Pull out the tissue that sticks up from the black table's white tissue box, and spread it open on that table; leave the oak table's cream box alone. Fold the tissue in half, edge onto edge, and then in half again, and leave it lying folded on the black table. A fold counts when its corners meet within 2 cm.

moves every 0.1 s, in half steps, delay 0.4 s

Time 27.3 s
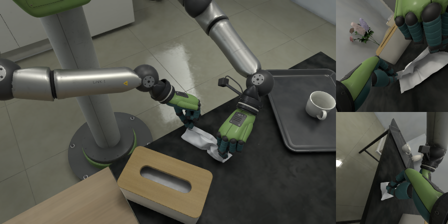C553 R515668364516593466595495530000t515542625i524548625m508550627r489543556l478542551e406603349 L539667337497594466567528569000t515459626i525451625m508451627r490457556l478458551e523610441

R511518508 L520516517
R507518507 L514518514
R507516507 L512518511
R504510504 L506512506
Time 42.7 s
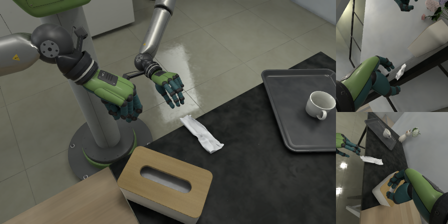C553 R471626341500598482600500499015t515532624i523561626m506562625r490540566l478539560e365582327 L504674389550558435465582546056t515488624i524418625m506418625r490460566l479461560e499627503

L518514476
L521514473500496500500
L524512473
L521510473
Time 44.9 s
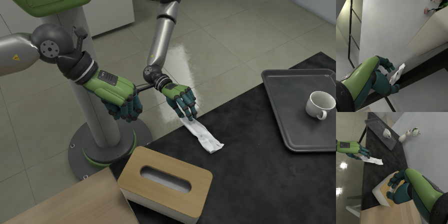C553 R471626341500598482600500499015t515532624i523561626m506562625r490540566l478539560e365582327 L515676376551558436464582545045t515483624i524423625m506423625r490460566l479461560e500631492

Lt499496500i500505500m500505500
Lt499496500i500505500m500505500
Lt500496500i500505500m500505500
Lt500495500i500505500m500505500
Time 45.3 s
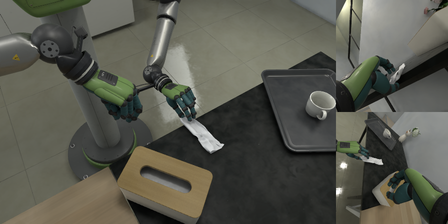C553 R471626341500598482600500499015t515532624i523561626m506562625r490540566l478539560e365582327 L515676376551558436464582545034t516478624i524429625m506429625r490460566l479461560e500631492

Lt500495500i500505500m500505500
Lt500495500i500505500m500505500
Lt500495500i500505500m500505500
Lt500495500i500505500m500505500
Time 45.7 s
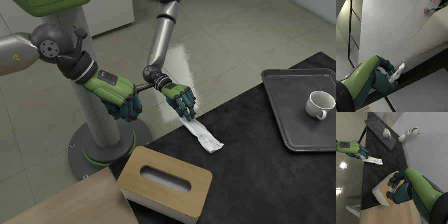C553 R471626341500598482600500499015t515532624i523561626m506562625r490540566l478539560e365582327 L515676376551558436464582545024t515474624i524436625m506436625r490460566l479461560e500631492

Lt500495500i500505500m500505500
Lt500495500i500505500m500505500
Lt500495500i500506500m500505500
Lt500495500i500506500m500505500
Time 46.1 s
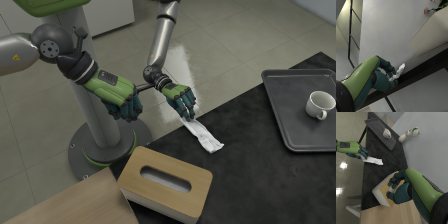C553 R471626341500598482600500499015t515532624i523561626m506562625r490540566l478539560e365582327 L515676376551558436464582545012t515468624i524442625m506442625r490460566l479461560e500631492

Lt500495500i500506499m500505500
Lt500494500m500505500
Lt500492499
Lt500492498i498503499m500504498
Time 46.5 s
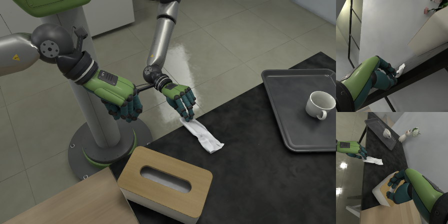C553 R471626341500598482600500499015t515532624i523561626m506562625r490540566l478539560e365582327 L515676376551558436464582545000t515462625i524447626m506448626r490460566l479461560e500631492

Lt501487496i498505498m499507496r500500498l500500498
Lt501483494i497508497m499509495r500500497
Ll501500497
Lr500500497
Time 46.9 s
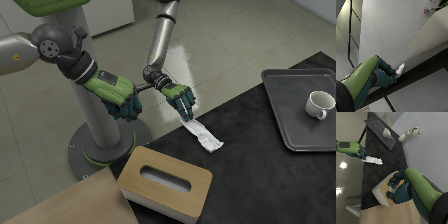C553 R471626341500598482600500499015t515532624i523561626m506562625r490540566l478539560e365582327 L515676376551558436464582545000t515462626i525450626m507450627r490460566l479461560e500631492

Lr500500497l501499497
hold
Lr500500497l500500498
Lr499500497l500500498
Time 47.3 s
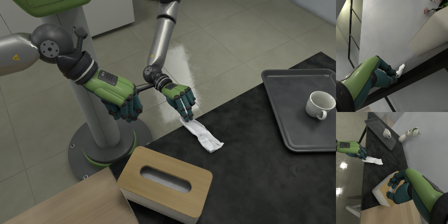C553 R471626341500598482600500499015t515532624i523561626m506562625r490540566l478539560e365582327 L515676376551558436464582545000t515462626i525451625m508450627r491460564l479461557e500631492

Ll500500498
L501498499501500501500r500499497l500500498
L506480494510498510500r500499498l500499498
L510462490522498518500
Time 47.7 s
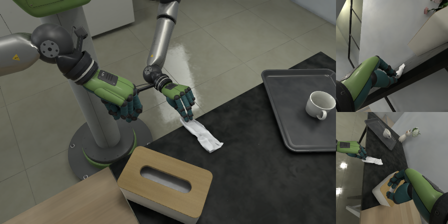C553 R471626341500598482600500499015t515532624i523561626m506562625r490540566l478539560e365582327 L515676376551558436464582545000t516462626i525451625m508450627r491460560l479460554e500631492

L511456486526500522500r500499499
L514458483527500524500l500499499e537480494
L514466480527500524500r500499499e545478482
L514474483529500522500r499499499
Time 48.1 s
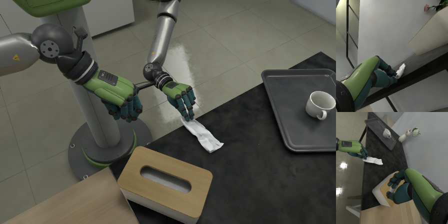C553 R471626341500598482600500499015t515532624i523561626m506562625r490540566l478539560e365582327 L515673375549564440460577549000t516462626i525451625m508450627r490459557l479460552e500630493

L515478481530500523500r499498499
L515480481529500525500
L517482480529500525500
L517484480529500525500
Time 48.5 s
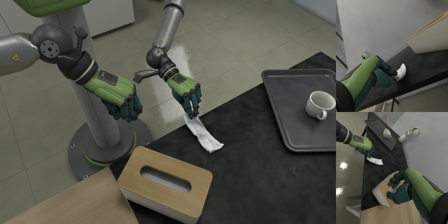C553 R471626341500598482600500499015t515532624i523561626m506562625r490540566l478539560e365582327 L518666372536582455448558563000t516462626i525451625m508450627r490458556l478458551e507626492

L518488478530500523500
L518492478530500523500e533476443
L518494476529500525500
L518494476529500525500
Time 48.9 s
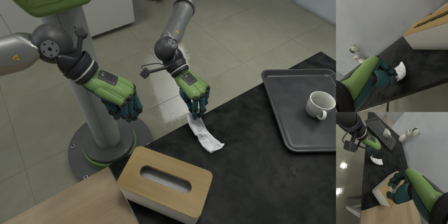C553 R471626341500598482600500499015t515532624i523561626m506562625r490540566l478539560e365582327 L521662368520595475440532573000t516462626i525451625m508450627r490457556l478458551e516622484

L518496476529500525500
L522498474529500525500
L524504473527500524500
L525508471529500522500
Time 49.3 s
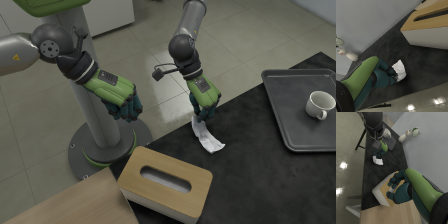C553 R471626341500598482600500499015t515532624i523561626m506562625r490540566l478539560e365582327 L524661364503600497437504578000t516462626i525451625m508450627r490457556l478458551e523617472

L522510471529500522500
L519508474524500521500
L512504484514500511500
hold
